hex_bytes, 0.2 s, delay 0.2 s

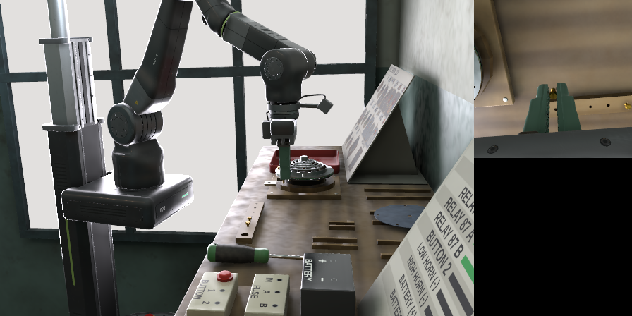R 92 296 1094, 0 100 0, -16 0 -99, 8. Base. Camera 378, -1 23 97, 100 4 0

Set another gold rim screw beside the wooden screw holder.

703979898800800800FFF800800800
